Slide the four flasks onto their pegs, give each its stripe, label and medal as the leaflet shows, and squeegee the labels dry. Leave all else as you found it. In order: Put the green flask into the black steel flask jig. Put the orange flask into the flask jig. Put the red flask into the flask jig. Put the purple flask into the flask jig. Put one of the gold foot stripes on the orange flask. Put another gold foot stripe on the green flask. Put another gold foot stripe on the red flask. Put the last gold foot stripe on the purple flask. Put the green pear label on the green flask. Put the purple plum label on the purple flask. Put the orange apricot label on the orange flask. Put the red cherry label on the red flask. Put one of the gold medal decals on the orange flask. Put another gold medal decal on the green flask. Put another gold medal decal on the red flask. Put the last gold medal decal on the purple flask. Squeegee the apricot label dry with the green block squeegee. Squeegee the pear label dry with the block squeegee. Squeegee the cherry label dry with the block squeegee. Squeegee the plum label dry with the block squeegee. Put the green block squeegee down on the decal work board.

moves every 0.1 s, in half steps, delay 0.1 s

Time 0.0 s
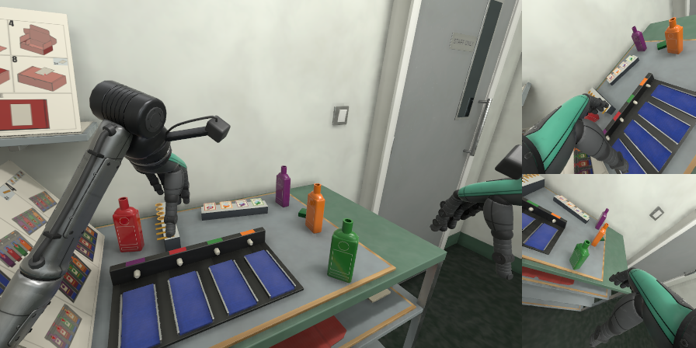C520 R586561335500600500488500599096t515488623i521606624m504606625r487607622l472604602e627524235 L463557351500600500512500401096t515512623i521394624m504394625r487393622l472396602e433573283 E493512

hold
E510505
E535516
E568532
E598547
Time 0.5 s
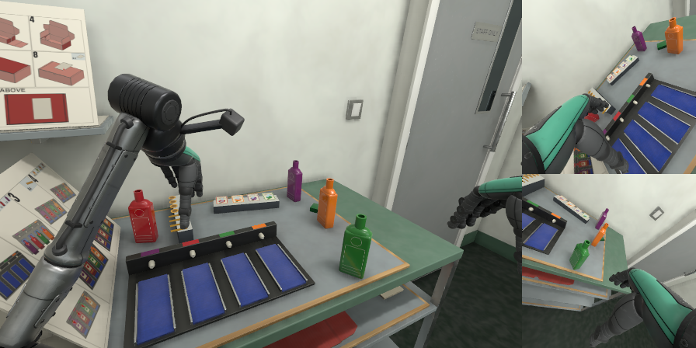C522 R594560328500600500496500600096t515488623i521606624m504606625r487607622l472604602e628523226 L473557354500600500504500400096t515512623i521394624m504394625r487393622l472396602e437572288 E498514

E616555
E615555
E597546
E563531
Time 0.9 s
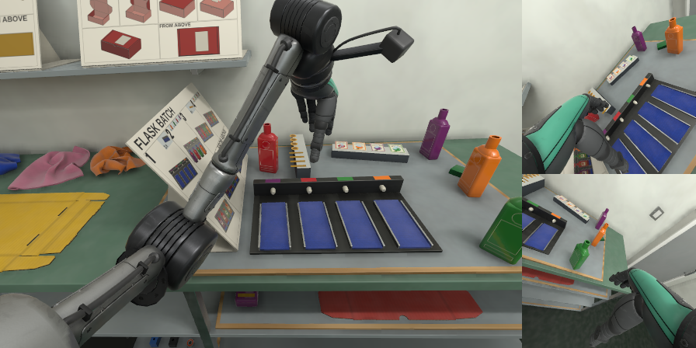C534 R630555276500600500542500591096t515488623i521606624m504606625r487607622l472604602e614518170 L534552354500600500459500409096t515512623i521394624m504394625r487393622l472396602e472567312 E525527

hold
hold
hold
hold
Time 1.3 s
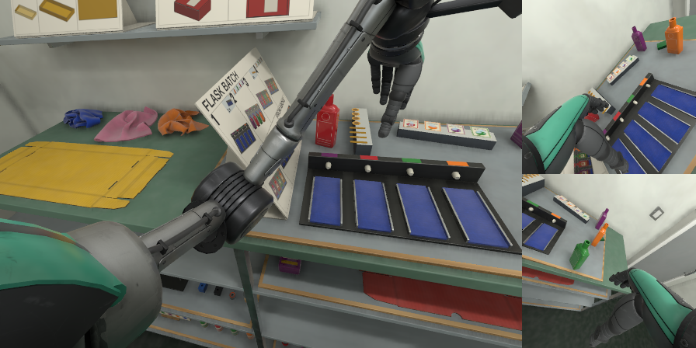C538 R637554255500600500555500583096t515488623i521606624m504606625r487607622l472604602e603517153 L554551348500600500445500417096t515512623i521394624m504394625r487393622l472396602e486566316 E534532

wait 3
E491501
E470504
E441508
E411513
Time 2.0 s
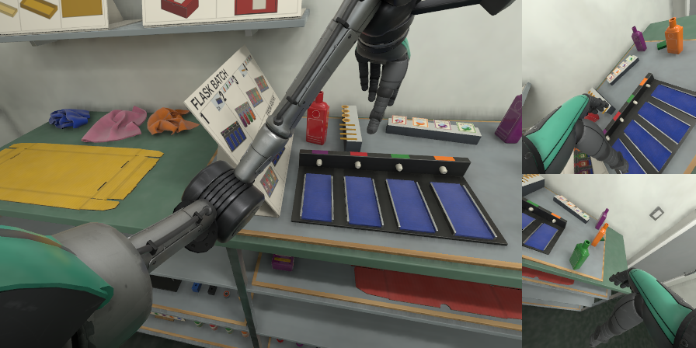C539 R635554264500600500550500587096t515488623i521606624m504606625r487607622l472604602e608517160 L546550351500600500450500413096t515512623i521394624m504394625r487393622l472396602e480566315 E530532

E383517
E361521
E345523
E337524
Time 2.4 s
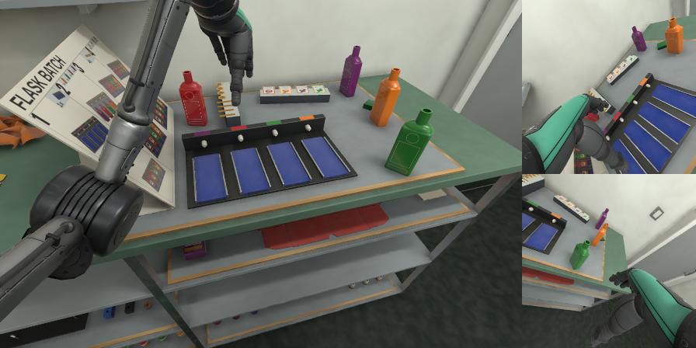C544 R600551324500600500502500600096t515488623i521606624m504606625r487607622l472604602e627514220 L481548358500600500498500400096t515512623i521394624m504394625r487393622l472396602e441563294 E501536

E336524
E343523
E358521
E380518
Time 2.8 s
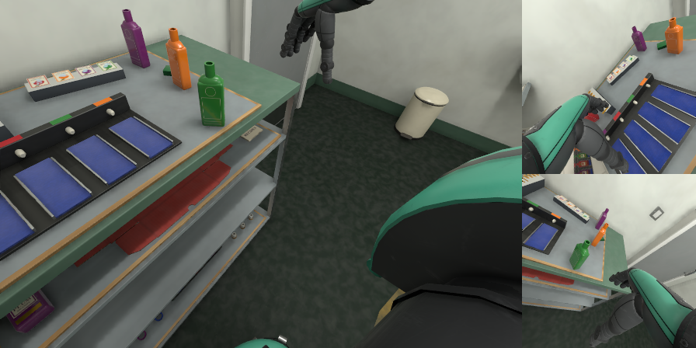C548 R515550366500600500437500578096t515488623i521606624m504606625r487607622l472604602e603513304 L402546315500600500563500422096t515512623i521394624m504394625r487393622l472396602e413562240 E461542

E407514
E439509
hold
hold
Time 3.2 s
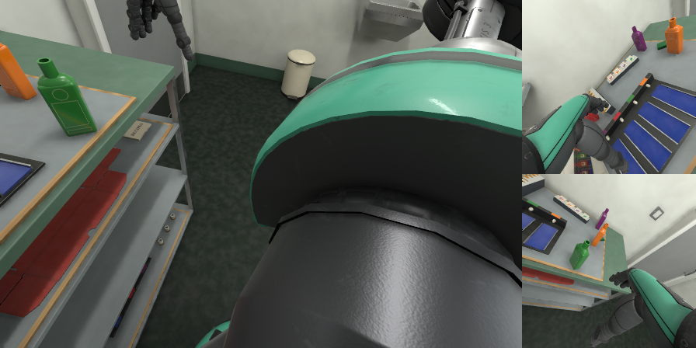C549 R462550362500600500412500548096t515488623i521606624m504606625r487607622l472604602e566512337 L377546271500600500588500452096t515512623i521394624m504394625r487393622l472396602e415562206 E438546

hold
hold
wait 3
E508498
E529491
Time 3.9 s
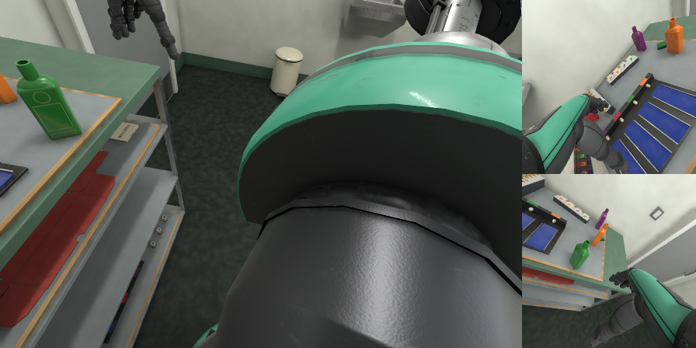C549 R458550360500600500411500545096t515488623i521606624m504606625r487607622l472604602e564512339 L376546267500600500589500455096t515512623i521394624m504394625r487393622l472396602e416561204 E437546

E561482
E594472
E621464
E635459
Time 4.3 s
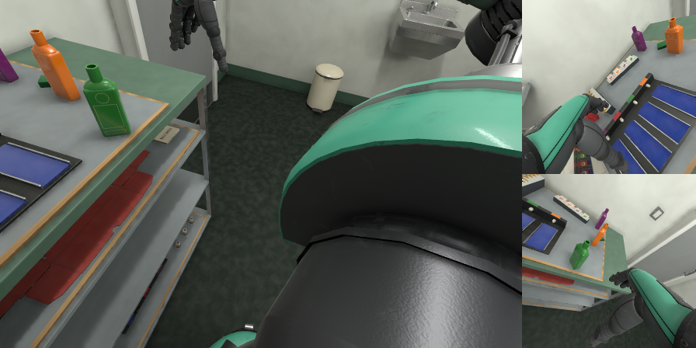C547 R487550366500600500422500563096t515488623i521606624m504606625r487607622l472604602e585513323 L387547292500600500578500437096t515512623i521394624m504394625r487393622l472396602e412562222 E449542

E636459
E623463
E597471
E561482
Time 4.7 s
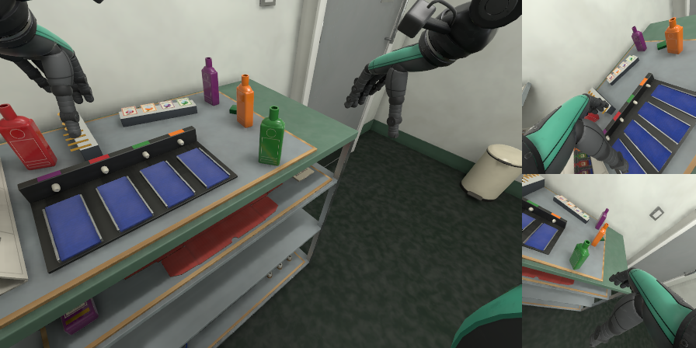C540 R564553351500600500469500595096t515488623i521606624m504606625r487607622l472604602e623516261 L440550343500600500531500405096t515512623i521394624m504394625r487393622l472396602e423565270 E482532

hold
hold
hold
hold
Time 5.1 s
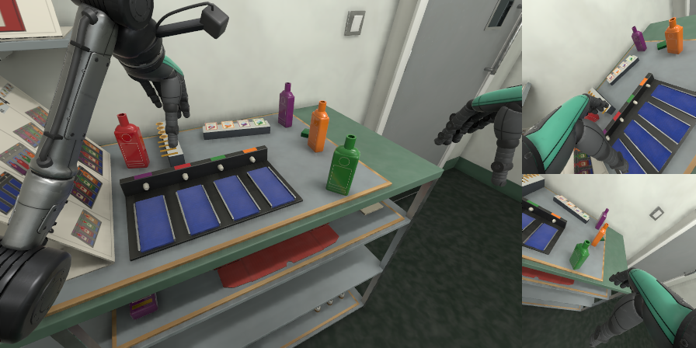C537 R588554335500600500489500599096t515488623i521606624m504606625r487607622l472604602e627517235 L465551353500600500511500401096t515512623i521394624m504394625r487393622l472396602e433566285 E494529

hold
hold
R490504500504496496500t500501501i500499501m500498500r500498500l500499501
R480506502506492490500t500504501i500495501m500495500r500495500l500497502
R472508501508490486500i500495501
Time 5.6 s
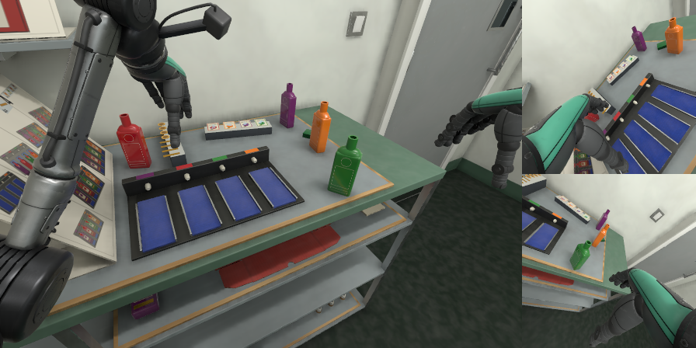C537 R587555335502600502488499599096t515489623i521604625m504605625r487605622l472604603e627517234 L465551353500600500510500401096t515512623i521394624m504394625r487393622l472396602e433566285 E494529

R466512501510488484500t500505501i500496501m500495500r500496500
R462514501514484482500t500507502i500497501m500500501l500498501
R458516501514482480500t500502500i500499500m500498500
R456518501514482480500r500499500
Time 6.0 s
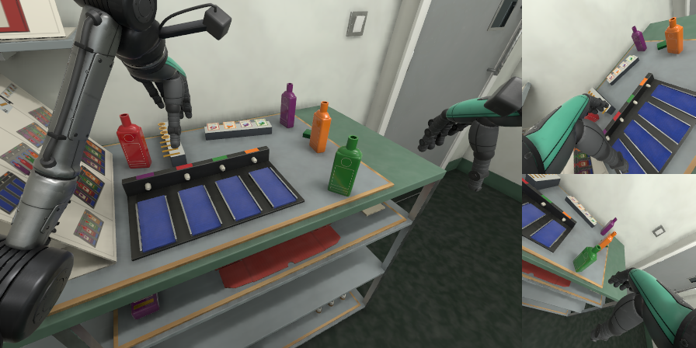C537 R580558336514598511477493597090t515495625i521599626m504601626r488601622l472600604e627517237 L465551353500600500510500401096t515512623i521394624m504394625r487393622l472396602e433566285 E494529

R456520501514482480500
R458518501516484480500
R458518501516484480500
R456518501514482478500
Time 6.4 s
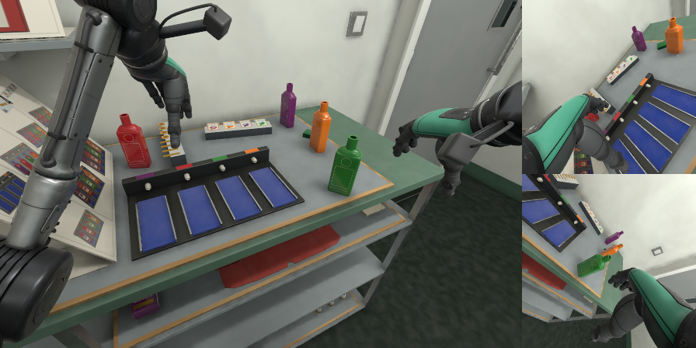C537 R571562337527593524463487592090t515494624i521599625m504599625r488600622l472600605e626516241 L465551353500600500510500401096t515512623i521394624m504394625r487393622l472396602e433566285 E494529

R454518501514482478500
R456518501514482480500
R456518501516482480500
R456518501516482480500
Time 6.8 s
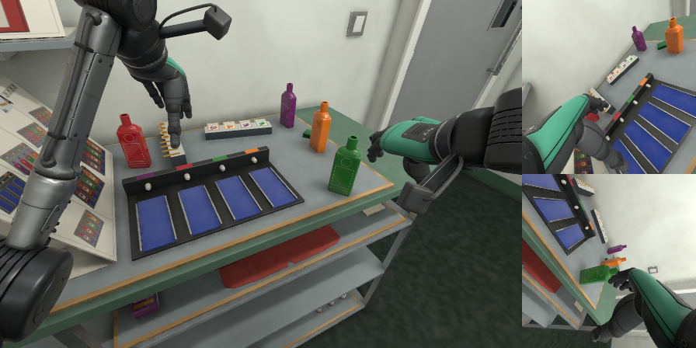C537 R562565338538584538449485585090t515494624i521599625m504599625r488600622l472600605e622509247 L465551353500600500510500401096t515512623i521394624m504394625r487393622l472396602e433566285 E494529

R458520501514482480500
R458520501514482480500
R458518501514482480500
R458518501514482478500
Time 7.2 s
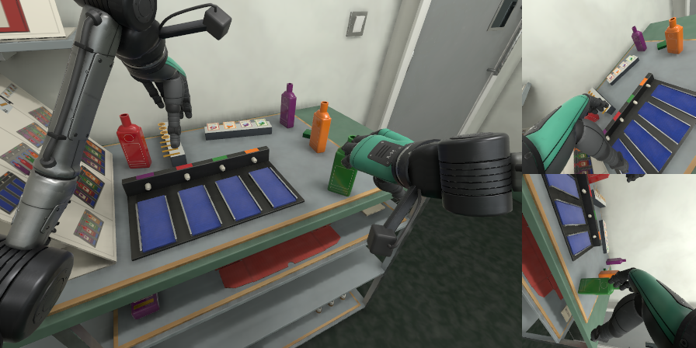C537 R552569339544573552436485575090t515494624i521599625m504599625r488600622l472600605e616503256 L465551353500600500510500401096t515512623i521394624m504394625r487393622l472396602e433566285 E494529

R460520503516482478500
R466524509516482480500
R474528518514482480500
R485530530514482480500
